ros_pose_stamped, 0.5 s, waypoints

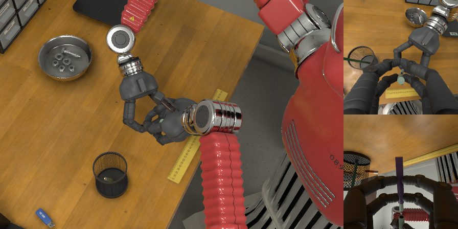R 412 -229 90, -8 81 -58, -100 -10 0, 5, tips 18 -11 129, 18 10 129, -18 10 129, -18 -11 129. L 417 -198 189, 32 -56 -77, -76 -63 14, 0, tips 18 4 145, 18 -5 145, -18 -10 146, -18 11 146. Camera 643 386 1257, -21 -47 -86, -94 34 4
right_pose: {position: {x: 0.4117, y: -0.2288, z: 0.0905}, orientation: {x: -0.658, y: 0.596, z: 0.341, w: 0.308}}
right_gripper: {position: 0.0048}
right_thumb: {thumb_x: 0.0183, thumb_y: -0.0111, thumb_z: 0.1290}
right_index: {index_x: 0.0184, index_y: 0.0097, index_z: 0.1290}
right_middle: {middle_x: -0.0184, middle_y: 0.0102, middle_z: 0.1289}
right_ring: {ring_x: -0.0184, ring_y: -0.0106, ring_z: 0.1291}
left_pose: {position: {x: 0.4168, y: -0.1984, z: 0.1888}, orientation: {x: 0.860, y: -0.379, z: 0.275, w: 0.204}}
left_gripper: {position: 0.0000}
left_thumb: {thumb_x: 0.0184, thumb_y: 0.0041, thumb_z: 0.1449}
left_index: {index_x: 0.0184, index_y: -0.0053, index_z: 0.1451}
left_middle: {middle_x: -0.0184, middle_y: -0.0103, middle_z: 0.1459}
left_ring: {ring_x: -0.0184, ring_y: 0.0107, ring_z: 0.1461}

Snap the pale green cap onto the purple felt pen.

right_pose: {position: {x: 0.4115, y: -0.2291, z: 0.0909}, orientation: {x: -0.660, y: 0.594, z: 0.342, w: 0.307}}
right_gripper: {position: 0.0000}
right_thumb: {thumb_x: 0.0184, thumb_y: 0.0004, thumb_z: 0.1214}
right_index: {index_x: 0.0184, index_y: -0.0092, index_z: 0.1159}
right_middle: {middle_x: -0.0184, middle_y: -0.0095, middle_z: 0.1158}
right_ring: {ring_x: -0.0184, ring_y: 0.0093, ring_z: 0.1159}
left_pose: {position: {x: 0.4190, y: -0.2099, z: 0.1728}, orientation: {x: 0.859, y: -0.378, z: 0.276, w: 0.206}}
left_thumb: {thumb_x: 0.0184, thumb_y: -0.0177, thumb_z: 0.1309}
left_index: {index_x: 0.0184, index_y: 0.0274, index_z: 0.1221}
left_middle: {middle_x: -0.0184, middle_y: 0.0268, middle_z: 0.1223}
left_ring: {ring_x: -0.0184, ring_y: -0.0266, ring_z: 0.1224}
